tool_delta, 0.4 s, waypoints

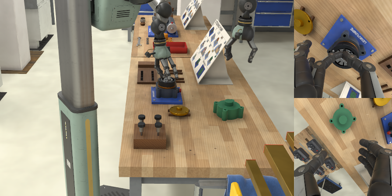R 420 548 1672, -4 100 -2, -90 -3 44, 75, tips 0 -47 145, 23 45 146, 0 45 147, -23 45 147. L 85 683 1797, 10 99 -13, -59 17 79, 0, tips 0 7 143, 23 -77 145, 0 -7 145, -23 -77 145. Base. Camera 806, 1 41 91, 100 -1 0

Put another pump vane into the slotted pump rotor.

R500500500500499500499t500500500i500501500m500501500r500501500 L500503507502500500500t500473482i500499500m500543465r500499500 B500500500
